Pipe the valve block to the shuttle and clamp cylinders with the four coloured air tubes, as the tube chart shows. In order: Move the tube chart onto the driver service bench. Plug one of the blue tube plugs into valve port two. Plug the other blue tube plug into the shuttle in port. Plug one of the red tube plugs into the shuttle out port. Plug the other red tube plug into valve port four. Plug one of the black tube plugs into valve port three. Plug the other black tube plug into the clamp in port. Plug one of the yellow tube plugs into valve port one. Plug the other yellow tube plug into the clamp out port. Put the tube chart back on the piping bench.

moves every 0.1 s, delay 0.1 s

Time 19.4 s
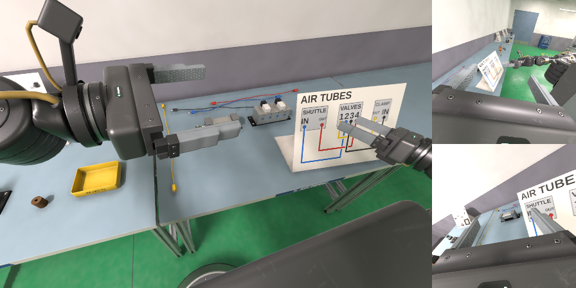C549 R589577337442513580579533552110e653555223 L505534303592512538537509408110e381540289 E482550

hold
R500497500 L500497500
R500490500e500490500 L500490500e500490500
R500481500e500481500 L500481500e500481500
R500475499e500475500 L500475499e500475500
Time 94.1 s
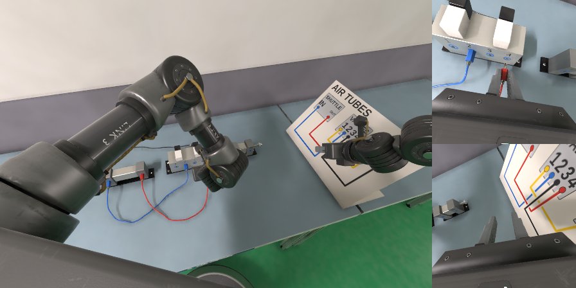C549 R599624352496575566600500506032e648542275 L493655353484577562597500525014e482552335 E512550

hold
L500500500
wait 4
L499500504501499500500
L498500507
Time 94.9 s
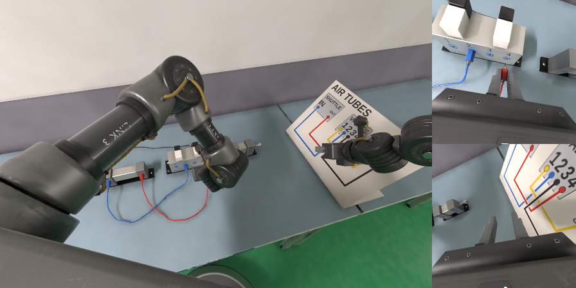C549 R599624352496575566600500506032e648542275 L493655353484577562597500526014e482552335 E512550

L498500508
L498500507
L498500507
L498500507
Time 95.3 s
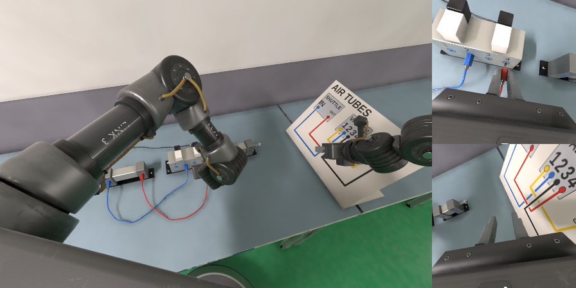C549 R599624352496575566600500506032e648542275 L493655356483576562596500526014e480552336 E512550

L498500508
L497500509
L497500511
L497500511e489503504
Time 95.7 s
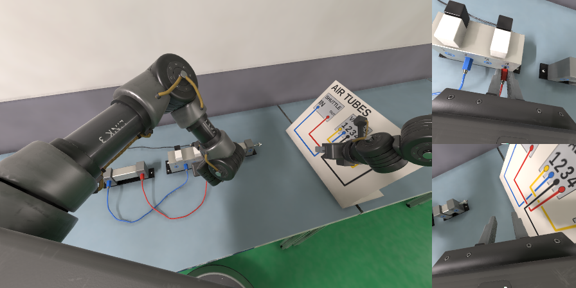C549 R599624353496575566600500506032e648542275 L492655359483577562596500526014e478551338 E512550

L497500511
hold
L499500505
L500500500e499506500
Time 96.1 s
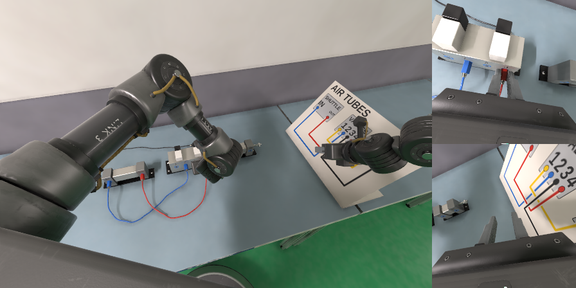C549 R599624353496575566600500506032e648542275 L492656360483577561596500526014e476552338 E512550

L501500497e500508499
L501500495
L502500494
hold
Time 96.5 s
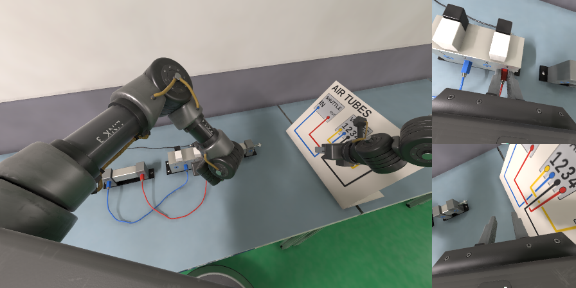C550 R599624352496575566600500506032e648542274 L492656359483576563596500526014e476554337 E512550

hold
L501500495499500500512
L501500496
hold
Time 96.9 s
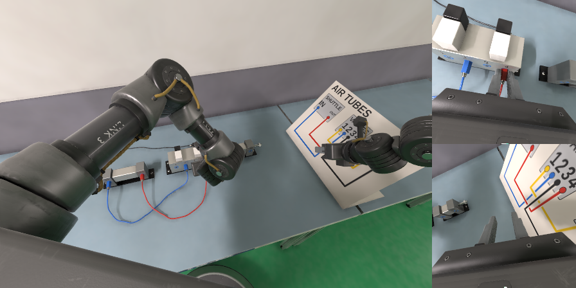C549 R599624352496575566600500506032e648542274 L492656358483576563596500526023e476555337 E512550

hold
hold
hold
hold
